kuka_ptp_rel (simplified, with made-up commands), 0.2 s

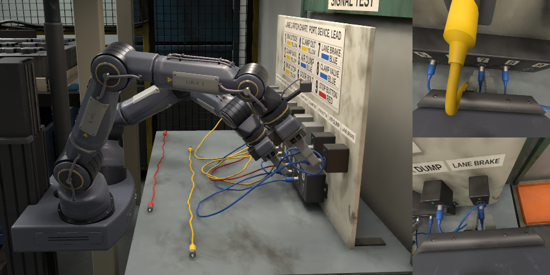R joints 10 24 -8 65 -2 48 -23, 636 -418 194, 63 1 -77, 1 -100 0, 13. L joints -22 67 40 60 -88 68 73, 634 -134 63, 63 1 -78, 1 -100 -1, 13. Torso joints 379. Base. Camera 362 -1406 532, 4 96 -28, 100 -4 0

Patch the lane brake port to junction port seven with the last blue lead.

R: PTP_REL {A1 -0.05, A2 1.47, A3 0.03, A4 -1.98, A5 -0.01, A6 0.49, A7 0.16}
R: GRIP(0.4)
L: PTP_REL {A1 -0.15, A2 0.94, A3 -0.13, A4 -2.26, A5 0.29, A6 -0.26, A7 -1.62}
L: GRIP(0.5)
SET_base({forward -0.4, left 0.1, turn_left -0.04})
